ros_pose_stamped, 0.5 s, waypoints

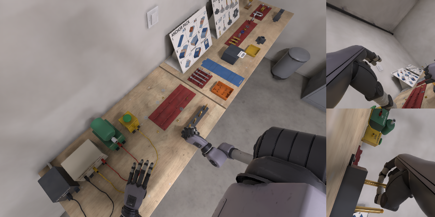R 265 -366 879, 73 -68 -11, 68 67 30, 0, tips 16 35 108, 22 54 109, 5 45 66, -12 42 58, -28 39 53. L 275 -42 994, 31 -85 -43, -15 40 -90, 96, tips 15 12 123, 26 -105 124, 5 -106 125, -16 -106 122, -40 -102 103. Base. Head -52 63. Camera 199 -49 1669, 28 -36 -89, -78 -62 0
right_pose: {position: {x: 0.2647, y: -0.3664, z: 0.8794}, orientation: {x: 0.377, y: 0.644, z: -0.147, w: 0.650}}
right_gripper: {position: 0.0000}
right_thumb: {thumb_x: 0.0155, thumb_y: 0.0347, thumb_z: 0.1082}
right_index: {index_x: 0.0215, index_y: 0.0542, index_z: 0.1093}
right_middle: {middle_x: 0.0050, middle_y: 0.0446, middle_z: 0.0656}
right_ring: {ring_x: -0.0117, ring_y: 0.0421, ring_z: 0.0578}
right_little: {little_x: -0.0276, little_y: 0.0394, little_z: 0.0527}
left_pose: {position: {x: 0.2750, y: -0.0415, z: 0.9941}, orientation: {x: -0.148, y: 0.831, z: -0.528, w: 0.094}}
left_gripper: {position: 0.0960}
left_thumb: {thumb_x: 0.0150, thumb_y: 0.0120, thumb_z: 0.1231}
left_index: {index_x: 0.0259, index_y: -0.1054, index_z: 0.1244}
left_middle: {middle_x: 0.0050, middle_y: -0.1062, middle_z: 0.1253}
left_ring: {ring_x: -0.0161, ring_y: -0.1063, ring_z: 0.1217}
left_little: {little_x: -0.0397, little_y: -0.1020, little_z: 0.1032}
base: {forward: 0.0000, left: 0.0000, turn_left: 0.000}
head: {pan: -0.900, tilt: 1.099}

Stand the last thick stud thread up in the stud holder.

right_pose: {position: {x: 0.2650, y: -0.3663, z: 0.8651}, orientation: {x: 0.365, y: 0.650, z: -0.136, w: 0.653}}
right_thumb: {thumb_x: 0.0167, thumb_y: 0.0387, thumb_z: 0.1068}
right_index: {index_x: 0.0216, index_y: 0.0510, index_z: 0.1076}
right_middle: {middle_x: 0.0050, middle_y: 0.0446, middle_z: 0.0655}
right_ring: {ring_x: -0.0115, ring_y: 0.0421, ring_z: 0.0577}
right_little: {little_x: -0.0273, little_y: 0.0395, little_z: 0.0526}
left_pose: {position: {x: 0.2752, y: -0.0417, z: 0.9941}, orientation: {x: -0.148, y: 0.831, z: -0.528, w: 0.094}}
left_thumb: {thumb_x: 0.0150, thumb_y: 0.0119, thumb_z: 0.1231}
base: {forward: 0.0000, left: 0.0001, turn_left: 0.000}
